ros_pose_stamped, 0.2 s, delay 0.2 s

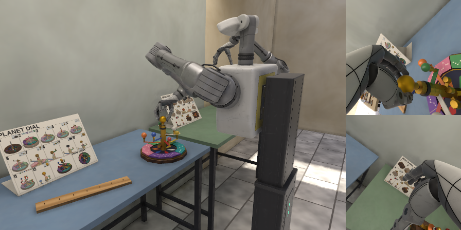R 408 -525 522, 0 0 -100, 100 0 0, 104, tips 9 -10 133, 25 112 135, 7 113 135, -11 113 131. L 552 -53 223, -11 46 -88, -87 -47 -14, 34, tips 14 -25 134, 26 -75 135, 7 -75 135, -11 -46 61. Base. Camera -329 1010 611, 58 -77 -26, -80 -60 -1
right_pose: {position: {x: 0.4082, y: -0.5253, z: 0.5216}, orientation: {x: -0.707, y: -0.707, z: 0.000, w: 0.001}}
right_gripper: {position: 0.1037}
right_thumb: {thumb_x: 0.0088, thumb_y: -0.0099, thumb_z: 0.1331}
right_index: {index_x: 0.0249, index_y: 0.1123, index_z: 0.1349}
right_middle: {middle_x: 0.0065, middle_y: 0.1127, middle_z: 0.1353}
right_ring: {ring_x: -0.0114, ring_y: 0.1131, ring_z: 0.1313}
left_pose: {position: {x: 0.5520, y: -0.0530, z: 0.2232}, orientation: {x: -0.841, y: 0.483, z: 0.167, w: 0.178}}
left_gripper: {position: 0.0341}
left_thumb: {thumb_x: 0.0144, thumb_y: -0.0250, thumb_z: 0.1338}
left_index: {index_x: 0.0258, index_y: -0.0751, index_z: 0.1353}
left_middle: {middle_x: 0.0070, middle_y: -0.0754, middle_z: 0.1351}
left_ring: {ring_x: -0.0106, ring_y: -0.0461, ring_z: 0.0607}
base: {forward: 0.0000, left: 0.0000, turn_left: 0.000}

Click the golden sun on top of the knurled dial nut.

right_pose: {position: {x: 0.4083, y: -0.5255, z: 0.5214}, orientation: {x: -0.707, y: -0.707, z: 0.000, w: 0.001}}
left_pose: {position: {x: 0.5525, y: -0.0533, z: 0.2163}, orientation: {x: -0.841, y: 0.483, z: 0.167, w: 0.178}}
left_gripper: {position: 0.0186}
left_thumb: {thumb_x: 0.0143, thumb_y: -0.0337, thumb_z: 0.1324}
left_index: {index_x: 0.0256, index_y: -0.0721, index_z: 0.1346}
left_middle: {middle_x: 0.0069, middle_y: -0.0698, middle_z: 0.1334}
left_ring: {ring_x: -0.0106, ring_y: -0.0463, ring_z: 0.0614}
